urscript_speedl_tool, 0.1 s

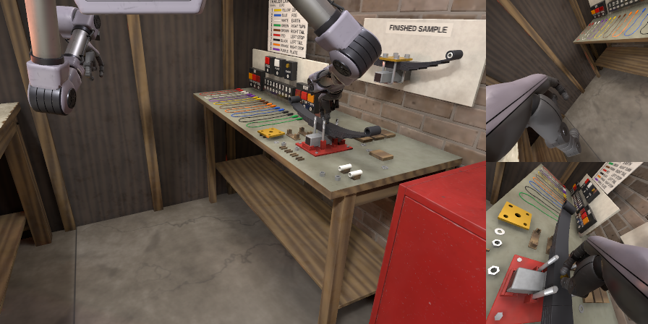R 319 377 1220, 13 99 5, -2 -5 100, 0, tips 12 38 123, 21 54 124, 5 44 64, -12 42 56, -28 39 52. L -538 210 1206, 0 100 0, 7 0 -100, 38, tips 15 -10 115, 24 -82 117, 5 -43 74, -11 -40 66, -27 -38 59. Base. Camera 1353, 0 41 91, 100 1 0

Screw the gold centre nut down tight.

speedl(in_tool([-0.005, -0.004, -0.001, 0.27, -0.14, 1.83]), a=5) # right
rq_move(255) # right
set_thumb([0.000, 0.014, -0.004]) # right
set_index([0.000, -0.012, -0.002]) # right
set_middle([0.000, 0.000, 0.000]) # right
set_ring([0.000, 0.000, 0.000]) # right
set_little([0.000, 0.000, 0.000]) # right
speedl(in_tool([0.000, 0.000, 0.000, 0.00, 0.00, 0.00]), a=5) # left
rq_move(155) # left
set_thumb([0.000, 0.000, 0.000]) # left
set_index([0.000, 0.000, 0.000]) # left
set_middle([0.000, 0.000, 0.000]) # left
set_ring([0.000, 0.000, 0.000]) # left
set_little([0.000, 0.000, 0.000]) # left
set_base([0.000, 0.000, 0.00])
